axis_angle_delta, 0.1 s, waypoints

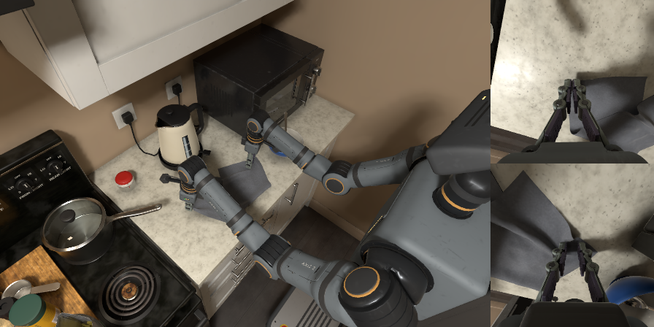R 610 -130 930, 7 2 -100, 34 -94 0, 20. L 629 178 954, 16 4 -99, 45 -89 3, 2. Camera 181 463 1816, 38 -50 -78, -76 -65 4

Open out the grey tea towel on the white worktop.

right position: -0.7 -0.3 -0.3; rotation: -0.33 0.93 0.12 0.4
left position: -1.2 2.0 0.1; rotation: -0.06 0.32 0.95 7.0; gripper: 0.0
